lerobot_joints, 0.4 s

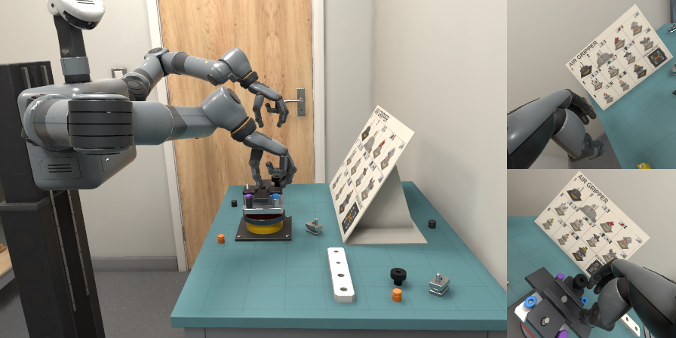R joints 79 67 -79 131 52 -71 80, 533 -66 144, 0 -1 -100, 99 17 0, 38, tips 16 19 124, 26 74 124, 6 74 124, -13 40 67. L joints 61 109 -53 137 78 -58 56, 515 288 225, 0 0 -100, -100 1 0, 41, tips 17 -18 124, 26 -76 125, 6 -76 125, -13 -40 66. Torso joints 628. Base. Camera 596 -1045 467, -10 95 -28, 99 9 -6
{"right_j1.pos": 78.9, "right_j2.pos": 66.9, "right_j3.pos": -78.9, "right_j4.pos": 130.9, "right_j5.pos": 52.1, "right_j6.pos": -70.6, "right_j7.pos": 80.0, "right_grip.pos": 39, "right_thumb_x.pos": 16.4, "right_thumb_y.pos": 19.4, "right_thumb_z.pos": 123.5, "right_index_x.pos": 26.0, "right_index_y.pos": 73.5, "right_index_z.pos": 124.5, "right_middle_x.pos": 5.6, "right_middle_y.pos": 74.1, "right_middle_z.pos": 124.4, "right_ring_x.pos": -13.1, "right_ring_y.pos": 40.1, "right_ring_z.pos": 66.7, "left_j1.pos": 60.6, "left_j2.pos": 108.6, "left_j3.pos": -52.9, "left_j4.pos": 136.9, "left_j5.pos": 77.6, "left_j6.pos": -58.1, "left_j7.pos": 55.9, "left_grip.pos": 43, "left_thumb_x.pos": 16.8, "left_thumb_y.pos": -18.1, "left_thumb_z.pos": 123.8, "left_index_x.pos": 26.1, "left_index_y.pos": -75.6, "left_index_z.pos": 124.6, "left_middle_x.pos": 5.6, "left_middle_y.pos": -75.8, "left_middle_z.pos": 124.8, "left_ring_x.pos": -13.1, "left_ring_y.pos": -40.0, "left_ring_z.pos": 66.3, "t1.pos": 627.8, "forward.pos": 0.0, "left.pos": 0.0, "turn_left.pos": 0.0}

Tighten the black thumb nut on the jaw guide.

{"right_j1.pos": 82.2, "right_j2.pos": 59.9, "right_j3.pos": -80.3, "right_j4.pos": 122.4, "right_j5.pos": 53.8, "right_j6.pos": -70.0, "right_j7.pos": 78.8, "right_grip.pos": 39, "right_thumb_x.pos": 16.6, "right_thumb_y.pos": 19.5, "right_thumb_z.pos": 123.6, "right_index_x.pos": 25.8, "right_index_y.pos": 73.1, "right_index_z.pos": 124.4, "right_middle_x.pos": 5.6, "right_middle_y.pos": 74.6, "right_middle_z.pos": 124.5, "right_ring_x.pos": -13.2, "right_ring_y.pos": 40.1, "right_ring_z.pos": 66.6, "left_j1.pos": 60.8, "left_j2.pos": 109.0, "left_j3.pos": -52.7, "left_j4.pos": 137.2, "left_j5.pos": 78.0, "left_j6.pos": -58.3, "left_j7.pos": 55.9, "left_grip.pos": 43, "left_thumb_x.pos": 16.9, "left_thumb_y.pos": -18.1, "left_thumb_z.pos": 123.9, "left_index_x.pos": 26.2, "left_index_y.pos": -75.5, "left_index_z.pos": 124.6, "left_middle_x.pos": 5.6, "left_middle_y.pos": -76.3, "left_middle_z.pos": 124.8, "left_ring_x.pos": -13.3, "left_ring_y.pos": -40.2, "left_ring_z.pos": 66.0, "t1.pos": 626.1, "forward.pos": 0.0, "left.pos": 0.0, "turn_left.pos": 0.0}
